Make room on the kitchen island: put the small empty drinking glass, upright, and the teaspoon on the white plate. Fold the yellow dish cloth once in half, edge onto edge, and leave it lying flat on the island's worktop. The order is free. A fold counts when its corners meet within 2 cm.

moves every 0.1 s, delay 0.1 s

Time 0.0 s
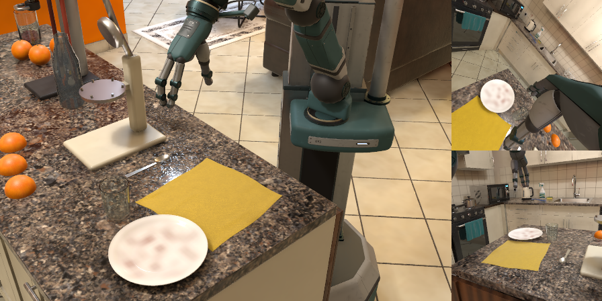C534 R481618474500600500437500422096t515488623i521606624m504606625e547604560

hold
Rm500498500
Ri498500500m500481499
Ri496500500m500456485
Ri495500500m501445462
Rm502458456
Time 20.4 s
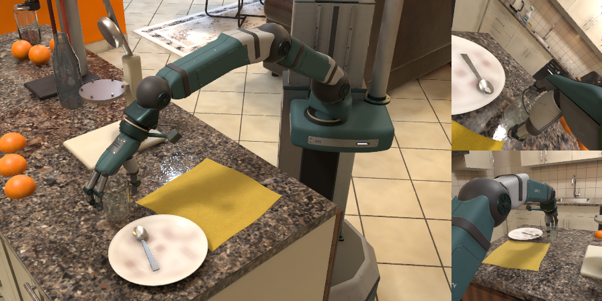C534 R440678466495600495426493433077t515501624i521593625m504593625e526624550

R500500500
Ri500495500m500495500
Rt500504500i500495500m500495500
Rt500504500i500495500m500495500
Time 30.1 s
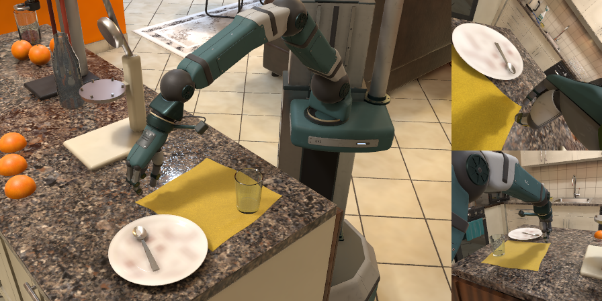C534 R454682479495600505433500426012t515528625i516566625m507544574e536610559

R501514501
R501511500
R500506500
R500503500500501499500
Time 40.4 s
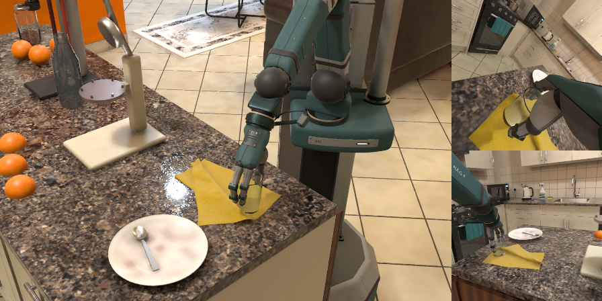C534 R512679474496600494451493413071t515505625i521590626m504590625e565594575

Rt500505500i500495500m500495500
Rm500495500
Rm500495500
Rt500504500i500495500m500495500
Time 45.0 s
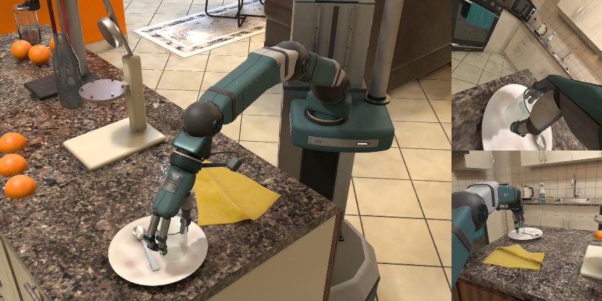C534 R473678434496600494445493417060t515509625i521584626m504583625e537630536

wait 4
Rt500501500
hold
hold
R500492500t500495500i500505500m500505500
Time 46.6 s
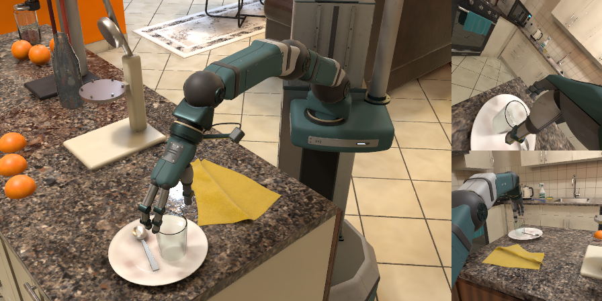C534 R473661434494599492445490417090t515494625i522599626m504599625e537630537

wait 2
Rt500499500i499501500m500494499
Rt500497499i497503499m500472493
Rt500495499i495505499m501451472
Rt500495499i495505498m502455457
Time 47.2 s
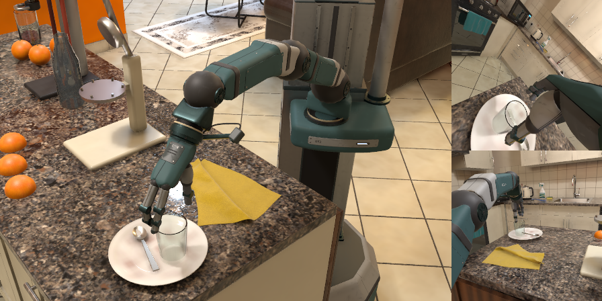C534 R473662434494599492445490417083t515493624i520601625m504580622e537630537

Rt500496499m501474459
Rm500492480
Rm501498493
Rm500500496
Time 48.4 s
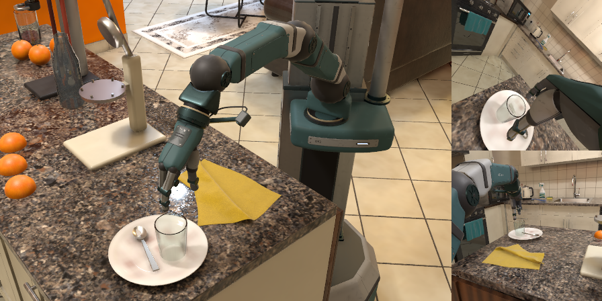C534 R478656443497600494443493418048t515502627i515587625m506544575e541620543

R524502543t500503498i500488500
R519523534502501498500t500509499i500488500
R511541523502502498500t500511500i500495500
R506551514502502497500t500512500i500495500
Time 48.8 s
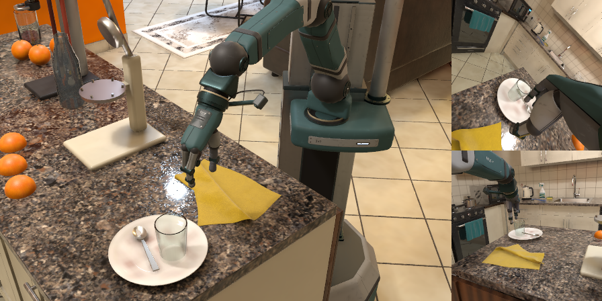C534 R487660459499600496441496419034t515509624i515573625m506544574e550604558

R505549511502501498500t500511500i500495500
R504538509t500510500
R502527506501500499500t500501500
R501514503t501504499i501492498m500500498
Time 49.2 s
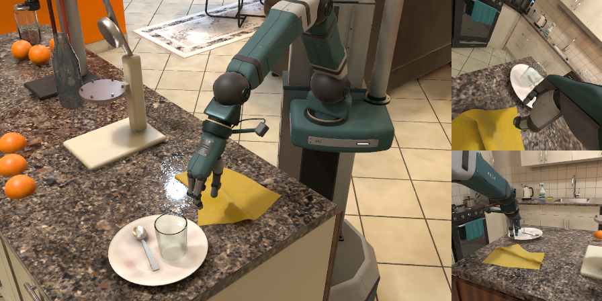C534 R488678463501600498440499420019t515522624i515569625m506544574e551603559

R500505501t500500499i500498500m501500500
Rt500505499i500496499m500500499
Rt499502501i499504501m500500501
R500501500t500502501i500499500
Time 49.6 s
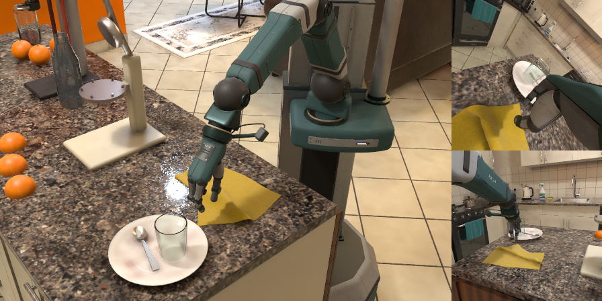C534 R489680463502600498440500420015t515524623i516565625m506543573e551603559

R500508500500502499500t500499500i500502500
R500515500499503498500t500501500i500502500
R499518500499503498500
R499515500500502498500t500501500
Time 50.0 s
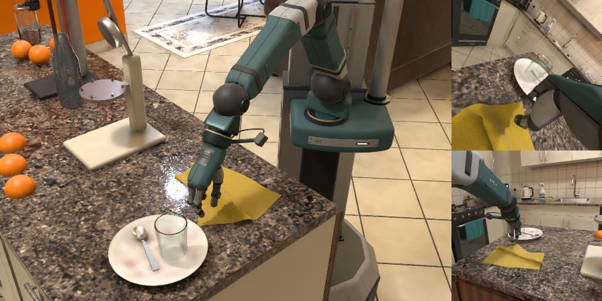C534 R489685463504600498438500422015t515525624i515567625m506544574e550604558

R500513500500501499500
R500510500
R501507500
hold
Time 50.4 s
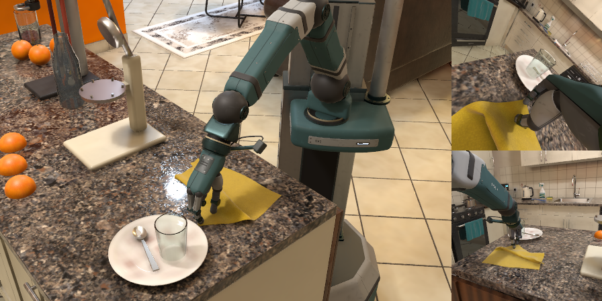C534 R488688463504600497436500423015t515526624i515568625m506544574e549605557

hold
R500506500t500502500i500498500m500500499
R500505500t500505499i500496499m500500497
R501504500t501509498i501492498
Rt501514497i502487497m500500497
Rt501512497m500500497
Rt501509498i501492498m500500497
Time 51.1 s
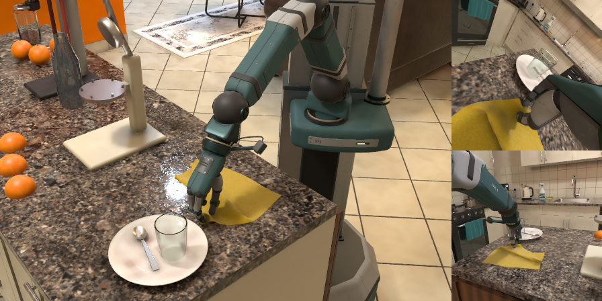C534 R489688463505600497437501423003t516534622i516560623m506544571e549605557

R500502500t500505499i500495499m500500497
R500503500t500505499m500500497
Rt500506499i500494499m500500497
Rt501507498i501494498m500500497
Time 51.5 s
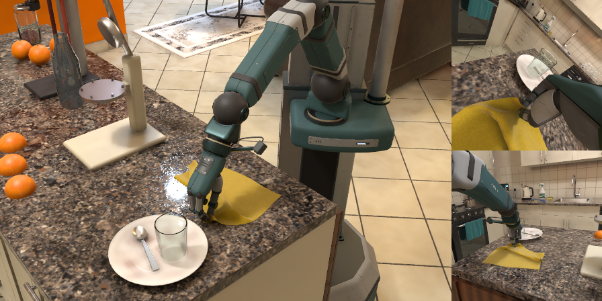C534 R489689463505600497437501423000t516539621i517555622m506544567e549605557

Rt501508498i501493498m500500497
R500505501i501492498
Rm500501498
Rt501509497
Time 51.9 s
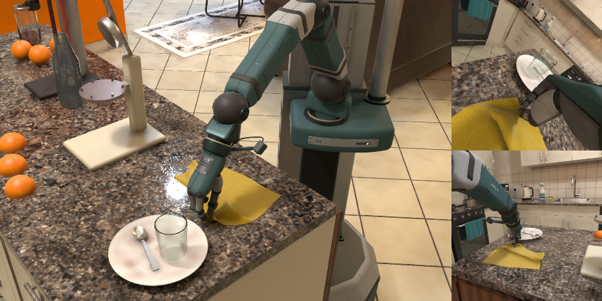C534 R489689463505600497437501423000t516539622i517554623m506544564e549605557

R499505500t501510497i502491497
hold
hold
Rt501511496
Ri501491496
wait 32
R502496502
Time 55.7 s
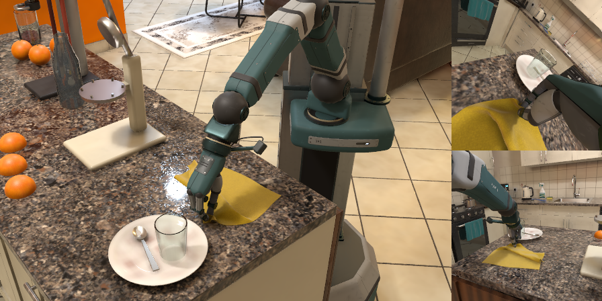C534 R488688463505600497436501423000t516539623i517554623m506545563e549605557

R505486503
R508476504499501499500
R512471506498502499500
R517473510497504497500
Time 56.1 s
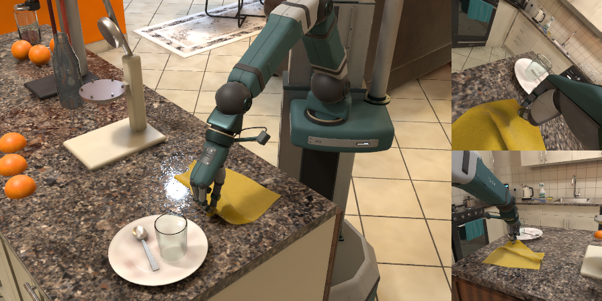C534 R491682465506600496436501423000t516539623i517554623m506545563e551603559

R523475514496506496500
R528480516496506495500
R531486517496505495500
R531498517497504496500
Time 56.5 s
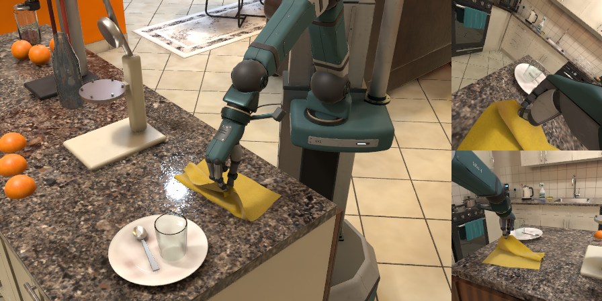C534 R501672470511599490430500428000t516539623i517554623m506545563e558597569

R531509517497502497500
R531517517498501497500
R529519515498500497500
R524517513
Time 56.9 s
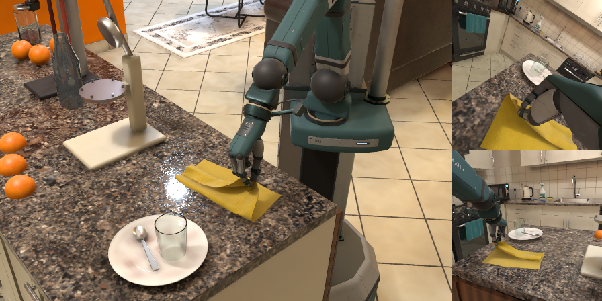C534 R514676477514598485428500431000t516539623i517554623m506545563e566593578

R519514509
R511508505500500499500
hold
R501500500
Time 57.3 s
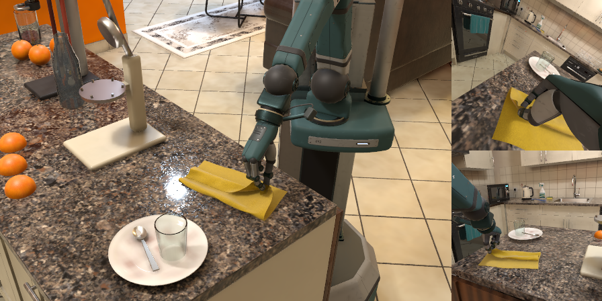C534 R520681481516597484428500430000t516539623i517554623m506545563e569592581

hold
hold
R500500500500500500500
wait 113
R501500501497499502500
R503500502495498504500
R505500504493498505500
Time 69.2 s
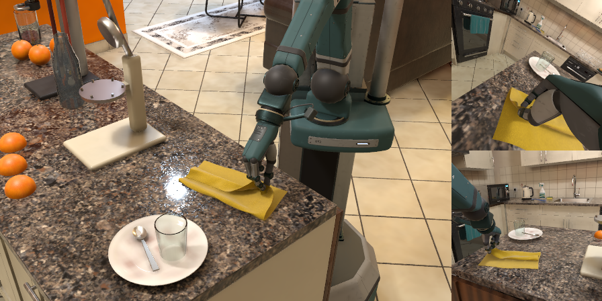C534 R520681481515597483429499430000t516539623i517554623m506545563e569592582

R505501504492498506500
R505501504492497507500
R506502504492497507500
R506501504491498507500
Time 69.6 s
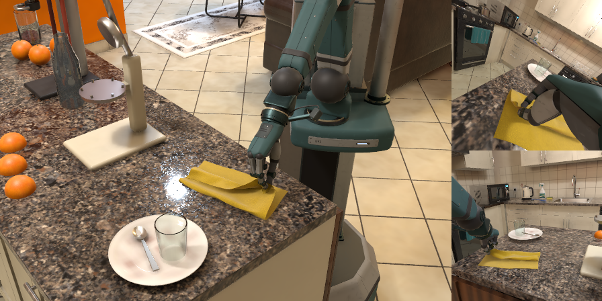C534 R522681482508596473432485428000t516539623i517554623m506545563e571591586

R506501504491498507500
R505501503492498507500
R505502503492498507500
R505502504492498507500
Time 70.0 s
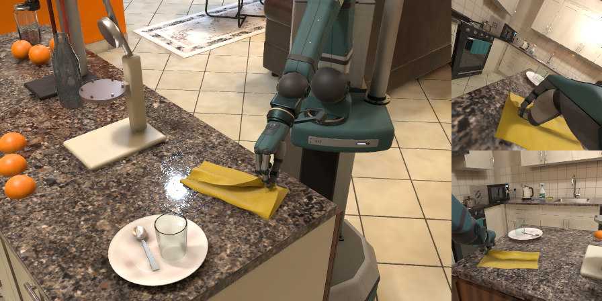C534 R524681483499592461436470429000t516539623i517554623m506545563e573591589

R505501504492498507500
R505502503493498506500
R504502502494499504500
R502501501497499502500
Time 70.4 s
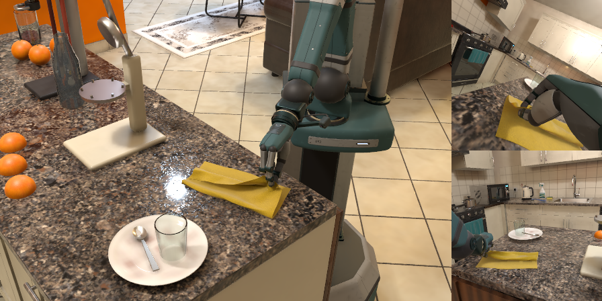C534 R526682484492587451442456431000t515539623i517553623m506545563e574591590

hold
hold
hold
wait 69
R501504501
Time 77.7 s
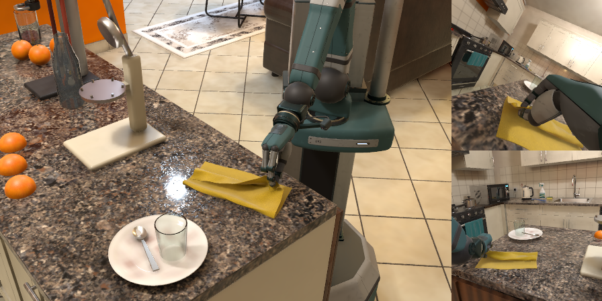C534 R526682484490585449443453432000t515539623i517553623m506545563e573591590

R503508503
R503509503
R503508503i501492497
Rt501506498i500496499m500500502
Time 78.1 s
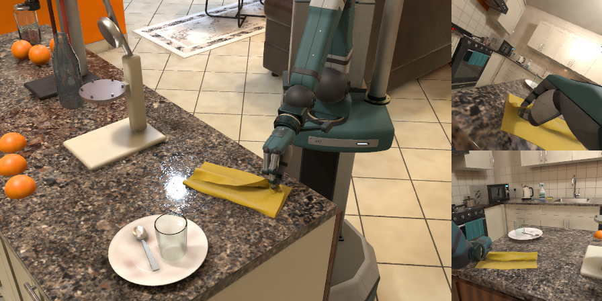C534 R527685485490585449444453432000t515539623i517553623m506545563e573591588

R501502501t501497501i499505501m500500505
Rt501491502i499510502m500498508
Rt501490502i499511502m500499509
Ri499507501
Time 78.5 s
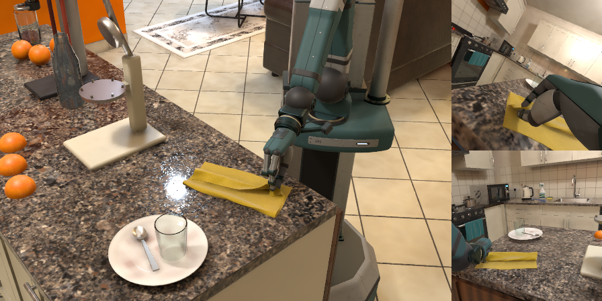C534 R528686486491585449444453432002t515534624i516560625m506543569e573591588

Rm500500502
Rt500499500m500500502
hold
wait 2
R500492500
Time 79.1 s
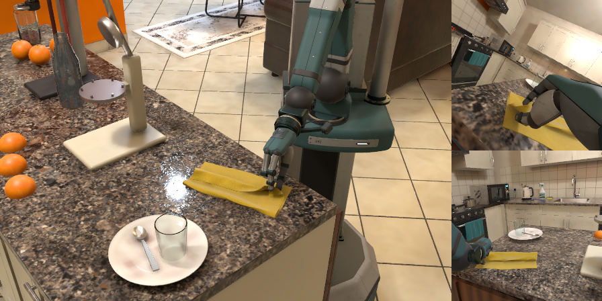C534 R528686486491585449444453432009t515529624i515564625m507543575e573591588

R499484500t500504500i500496500
R499479499501500500500
R497480498503500500500t500502500i500499500
R494486496507499500500t500506499i501496499m500500499
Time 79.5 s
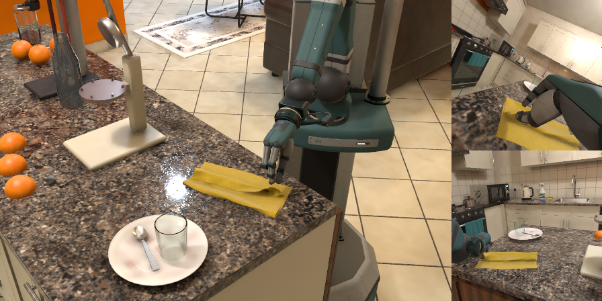C534 R527679486491586449444454432005t516532625i515561625m507543575e575590592

R491493495510499500500t499500500i500501500
R489498493511499500500t500503499i500497499
R489499493511499499500t501506498i501494498m500500497
R490498494512498499500t501507498i501492498
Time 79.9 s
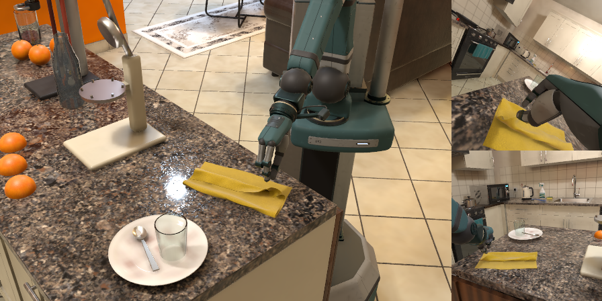C534 R523677484492592462445464425001t515535624i516560625m507543574e575590593

R489498494512498499500i501495499m500500497
R489498494511498499500i500498500m500500497
R489499493511498499500t499493502i499506502m500500502
R489499493511497499500m500500502
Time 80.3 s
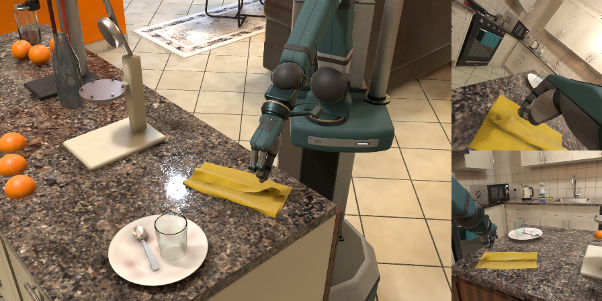C534 R519676482494597477446478419000t516540622i517554623m507543570e572591588

R489499494512497498500
R489499494511497498500m500500502
R488499494511497498500
R488499493511497498500
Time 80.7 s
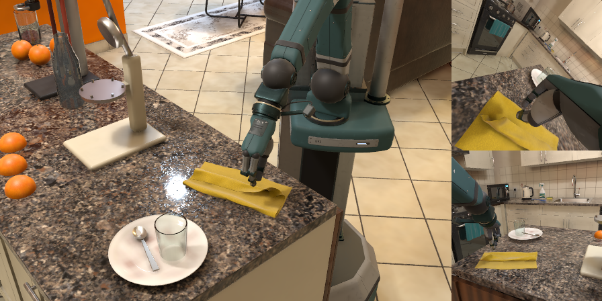C534 R515676480497600493450493414003t515534624i516559625m507543573e569592582

R489499493511497498500
R491499495509497498500
R493500496507498498500
hold
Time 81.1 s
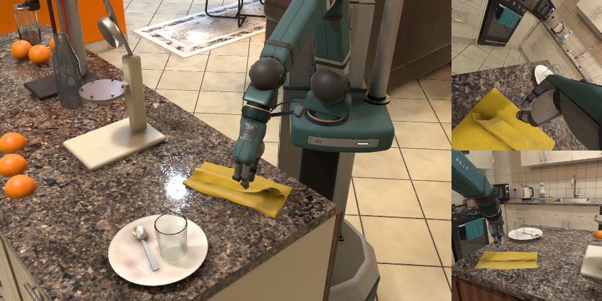C534 R511676478500600508454507412003t515533624i516560625m507543574e564594574

hold
hold
R504506498499502499500
R508513496498504497500
